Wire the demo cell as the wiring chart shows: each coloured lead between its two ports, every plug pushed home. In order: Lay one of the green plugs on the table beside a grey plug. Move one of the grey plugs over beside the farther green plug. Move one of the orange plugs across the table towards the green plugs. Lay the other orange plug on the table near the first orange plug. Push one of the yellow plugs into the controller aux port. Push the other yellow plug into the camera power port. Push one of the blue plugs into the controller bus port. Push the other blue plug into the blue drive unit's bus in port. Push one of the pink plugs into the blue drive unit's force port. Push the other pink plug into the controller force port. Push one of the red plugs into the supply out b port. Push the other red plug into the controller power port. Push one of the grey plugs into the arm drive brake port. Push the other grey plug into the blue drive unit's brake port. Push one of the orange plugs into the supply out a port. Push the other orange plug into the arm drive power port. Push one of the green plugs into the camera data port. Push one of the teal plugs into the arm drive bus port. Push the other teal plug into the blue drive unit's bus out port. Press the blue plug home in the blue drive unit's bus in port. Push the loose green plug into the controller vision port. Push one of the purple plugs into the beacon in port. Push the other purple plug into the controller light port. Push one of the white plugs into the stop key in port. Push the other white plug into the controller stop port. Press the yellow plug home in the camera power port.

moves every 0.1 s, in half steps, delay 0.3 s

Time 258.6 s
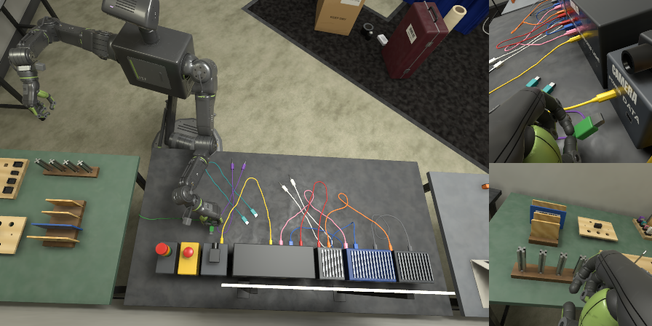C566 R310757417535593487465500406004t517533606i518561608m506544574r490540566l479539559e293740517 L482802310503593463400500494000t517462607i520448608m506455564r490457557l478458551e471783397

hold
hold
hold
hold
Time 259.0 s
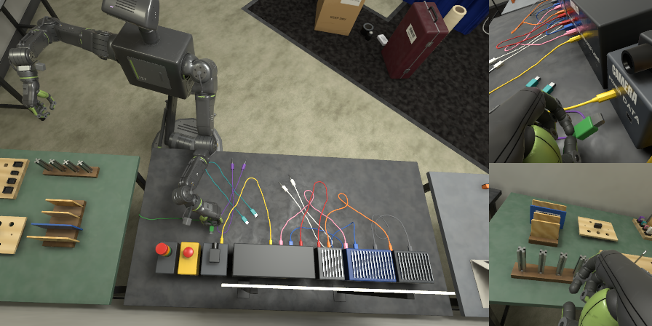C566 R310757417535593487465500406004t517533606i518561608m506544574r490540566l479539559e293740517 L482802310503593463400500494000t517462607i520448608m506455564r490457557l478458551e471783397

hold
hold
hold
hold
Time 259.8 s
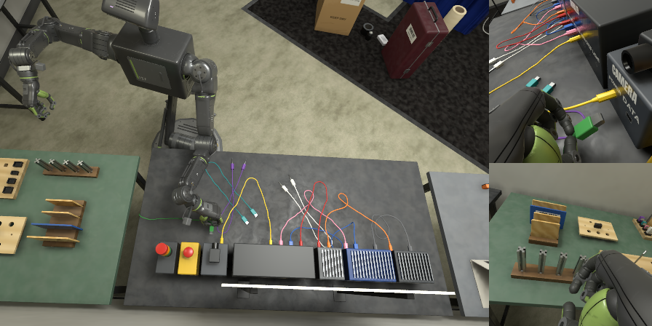C566 R310757417535593487465500406004t517533606i518561608m506544574r490540566l479539559e293740517 L482802310503593463400500494000t517462607i520448608m506455564r490457557l478458551e471783397

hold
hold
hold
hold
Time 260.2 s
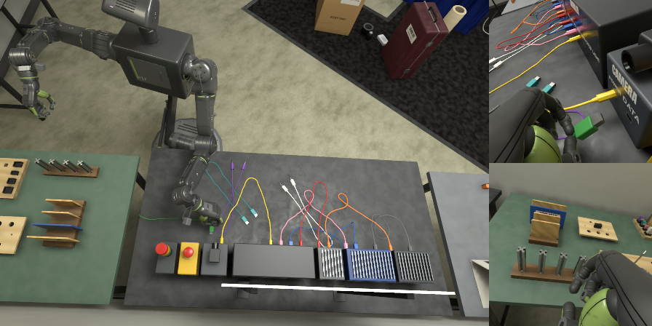C566 R310757417535593487465500406004t517533606i518561608m506544574r490540566l479539559e293740517 L482802310503593463400500494000t517462607i520448608m506455564r490457557l478458551e471783397

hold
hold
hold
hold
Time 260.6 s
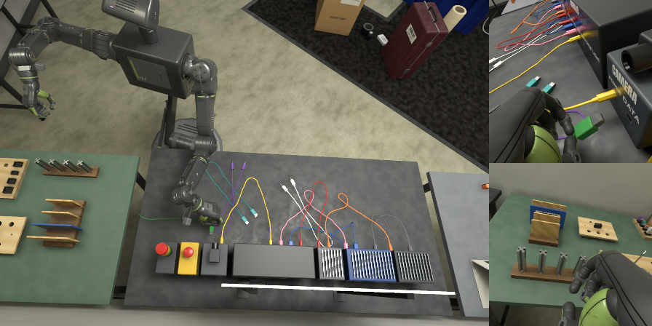C566 R310757417535593487465500406004t517533606i518561608m506544574r490540566l479539559e293740517 L482802310503593463400500494000t517462607i520448608m506455564r490457557l478458551e471783397

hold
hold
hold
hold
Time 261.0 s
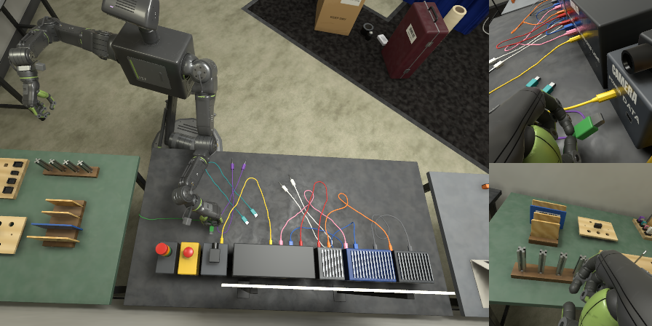C566 R310757417535593487465500406004t517533606i518561608m506544574r490540566l479539559e293740517 L482802310503593463400500494000t517462607i520448608m506455564r490457557l478458551e471783397

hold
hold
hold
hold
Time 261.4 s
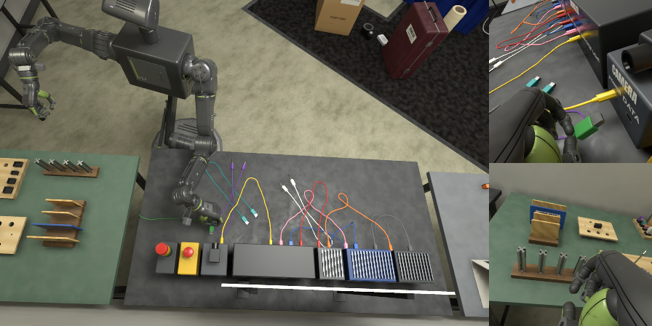C566 R310757417535593487465500406004t517533606i518561608m506544574r490540566l479539559e293740517 L482802310503593463400500494000t517462607i520448608m506455564r490457557l478458551e471783397

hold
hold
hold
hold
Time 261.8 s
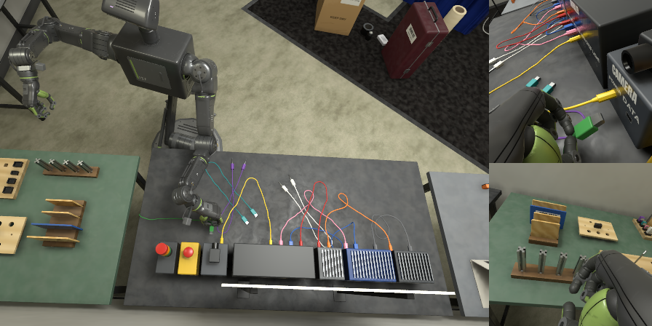C566 R310757417535593487465500406004t517533606i518561608m506544574r490540566l479539559e293740517 L482802310503593463400500494000t517462607i520448608m506455564r490457557l478458551e471783397

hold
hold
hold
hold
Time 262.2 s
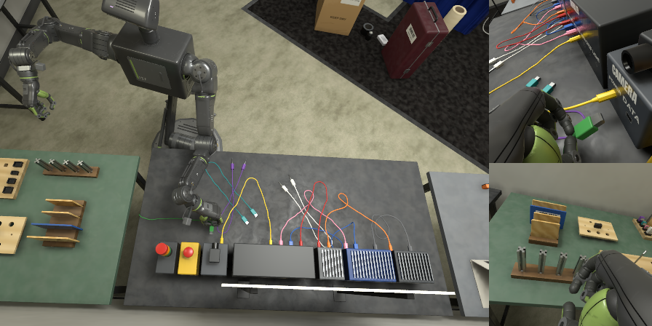C566 R310757417535593487465500406004t517533606i518561608m506544574r490540566l479539559e293740517 L482802310503593463400500494000t517462607i520448608m506455564r490457557l478458551e471783397

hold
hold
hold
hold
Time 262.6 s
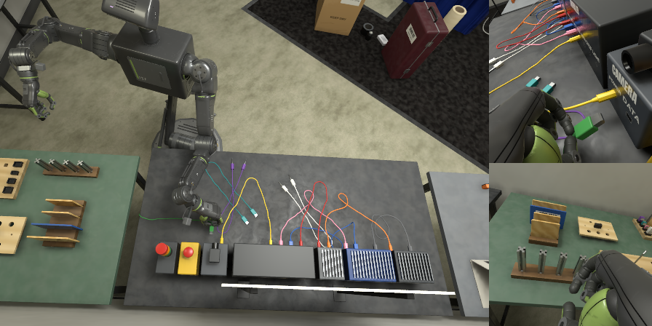C566 R310757417535593487465500406004t517533606i518561608m506544574r490540566l479539559e293740517 L482802310503593463400500494000t517462607i520448608m506455564r490457557l478458551e471783397

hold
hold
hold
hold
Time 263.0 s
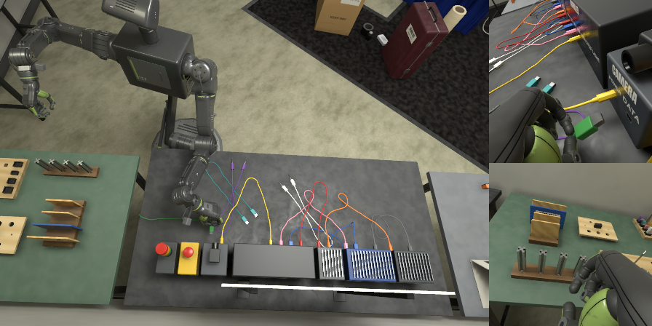C566 R310757417535593487465500406004t517533606i518561608m506544574r490540566l479539559e293740517 L482802310503593463400500494000t517462607i520448608m506455564r490457557l478458551e471783397

L498490506497504500500
L493478512494506501500e511510509
L488468519494508501500
L487460520493512499500
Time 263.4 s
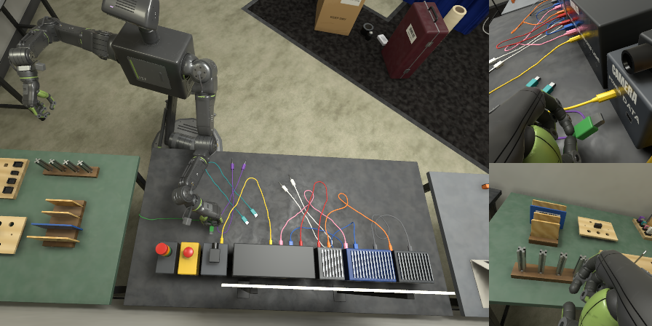C566 R310757417535593487465500406004t517533606i518561608m506544574r490540566l479539559e293740517 L482802310503593463400500494000t517462607i520448608m506455564r490457557l478458551e471783397

L482452524490516500500
L478444526489516501500
L472434529489518501500
L469426529486522502500t502494497i501506496
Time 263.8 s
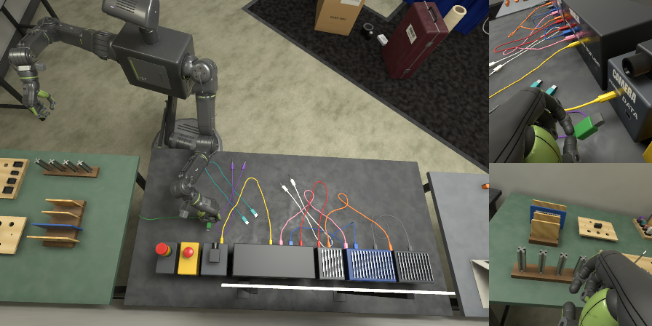C566 R310757417535593487465500406004t517533606i518561608m506544574r490540566l479539559e293740517 L479795313500591458400500500000t517462607i520448608m506455564r490457557l478458551e473785400

L464416530485526503500m500500499e507498501
L462410529485526503500t501493496r500500499e506492492
L462408526484526505500t501492496i500507496e498486486
L460408525485528506500t501491495i500508495e490482480
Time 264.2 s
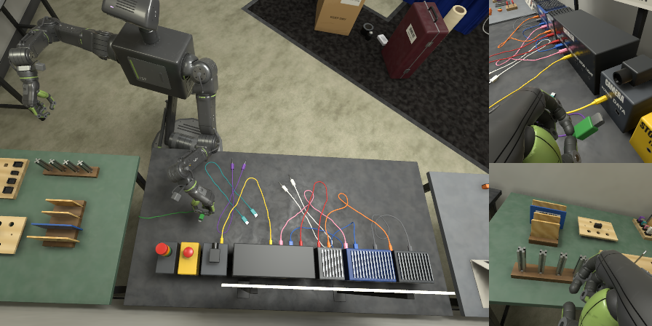C566 R310757417535593487465500406004t517533606i518561608m506544574r490540566l479539559e293740517 L472782319493587451401500515000t517462607i520448608m506455564r490457557l478458551e474787402

L458406521484528508500t502490495i501509494e487476475
L459404516484526508500t502491495i501508495
L461406515484526508500t502494497i501505497
L460406512485526509500t501495497i500505497e448466469
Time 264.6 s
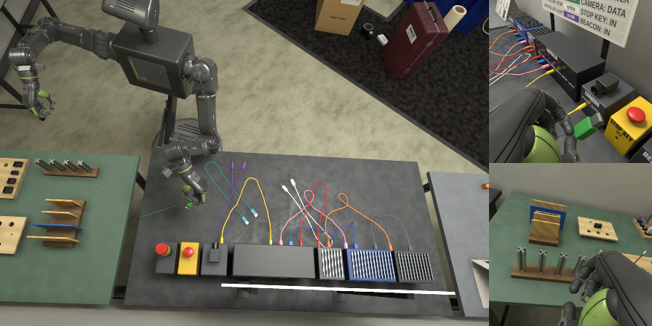C566 R310757417535593487465500406004t517533606i518561608m506544574r490540566l479539559e293740517 L464765324482581444405500532000t517462607i520448608m506455563r490457556l478458551e473785399

L460404512485528509500e422462473
L460402512484528511500e416454475
L465402513486526512500m500500501e416442478
L469402511487526510500e416432481
